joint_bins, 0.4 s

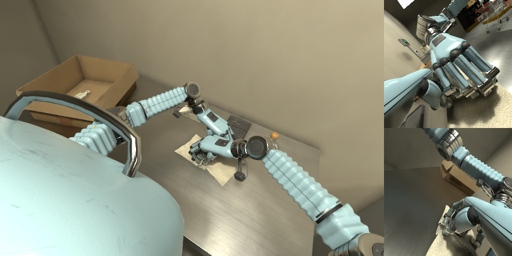R joints 79 50 -67 92 113 -46 -40, 531 48 917, 0 2 -100, 9 100 2, 2, tips 16 81 126, 25 99 127, 7 100 127, -11 96 123, -28 98 106. L joints 78 36 -49 47 116 -80 -76, 622 31 916, 0 -2 -100, 9 100 -2, 4, tips 17 -79 125, 24 -99 126, 7 -101 127, -11 -96 123, -28 -98 107. Torso joints 331. Camera 135 -91 1462, 66 33 -68, 51 -85 9

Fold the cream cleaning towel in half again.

129 126 133 120 137 114 113 0 128 128 128 128 128 128 128 128 128 128 128 128 128 128 128 124 137 128 149 124 139 147 0 128 128 128 128 128 128 128 128 128 128 128 128 128 128 128 128
